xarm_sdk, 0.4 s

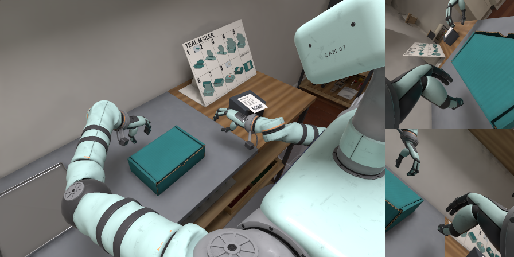R 431 -207 970, 63 12 -77, 77 1 63, 34, tips 13 17 104, 18 63 105, 4 63 105. L 589 34 963, 12 -7 -99, -7 99 -8, 43, tips 13 -12 105, 17 -67 106, 4 -68 105. Base. Camera 23 332 1575, 52 -51 -68, -70 -71 0
right.set_servo_cartesian([431.4, -207.2, 969.8, 140.6, -5.0, 94.9])
right.set_gripper_position(357)
right.move_thumb(12.6, 16.6, 104.1)
right.move_index(17.7, 62.8, 105.3)
right.move_middle(3.6, 63.4, 105.1)
left.set_servo_cartesian([589.4, 33.8, 963.3, -175.2, 6.8, -175.5])
left.set_gripper_position(454)
left.move_thumb(12.9, -11.7, 104.6)
left.move_index(17.3, -67.0, 105.6)
left.move_middle(3.5, -67.8, 104.9)
base.move(0.0, 0.0, 0.0)

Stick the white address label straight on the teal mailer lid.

right.set_servo_cartesian([410.3, -273.5, 955.4, 129.6, -2.1, 89.9])
right.set_gripper_position(383)
right.move_thumb(12.7, 14.7, 104.1)
right.move_index(17.7, 63.7, 105.2)
right.move_middle(3.6, 62.9, 105.4)
left.set_servo_cartesian([572.0, 38.2, 980.5, -178.3, 7.5, -176.3])
left.set_gripper_position(465)
left.move_thumb(13.0, -11.5, 104.4)
left.move_index(17.3, -68.0, 105.6)
left.move_middle(3.5, -67.2, 105.4)
